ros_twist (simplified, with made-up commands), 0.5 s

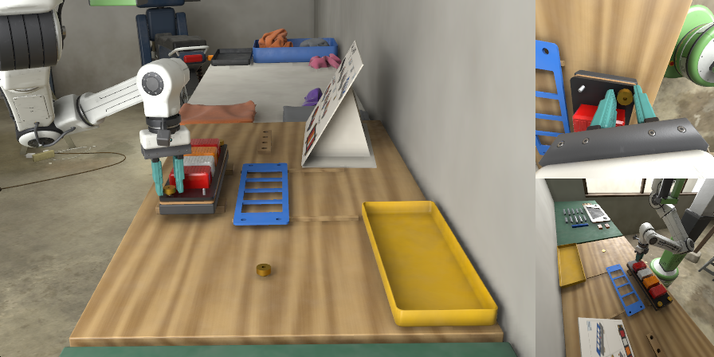R 482 203 73, 0 0 -100, -86 -51 0, 32. Base. Camera 937 -939 533, -20 92 -35, 98 20 -3

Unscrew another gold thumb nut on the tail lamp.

twist: {linear: {x: -0.002, y: 0.001, z: 0.002}, angular: {x: 0.01, y: -0.01, z: -2.20}}
gripper: {position: 0.032}
cmd_vel: {linear: {x: 0.000, y: 0.000}, angular: {z: 0.000}}
